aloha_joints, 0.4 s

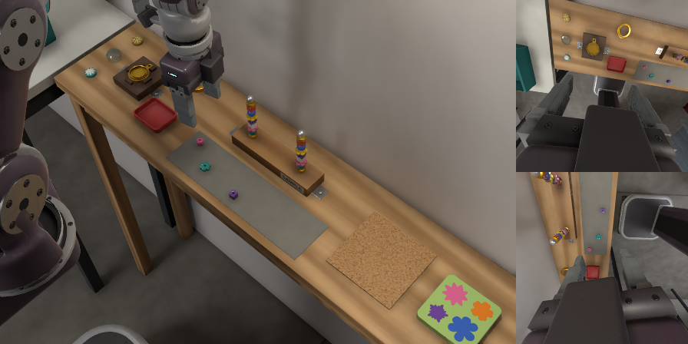R joints -18 30 30 95 0 26 95, 425 -72 208, 0 0 -100, -97 -22 0, 60. L joints 0 34 18 90 0 38 0, 490 188 258, 0 0 -100, 0 -100 0, 94. Torso joints 910. Base. Camera -2 -655 976, 41 44 -80, 69 -72 -5
[-0.003, 0.592, 0.317, 1.574, -0.002, 0.658, 0.005, 1.00, -0.311, 0.516, 0.526, 1.652, -0.002, 0.446, 1.659, 0.63, 0.910, 0.000, 0.000, 0.000]

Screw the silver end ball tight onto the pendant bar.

done
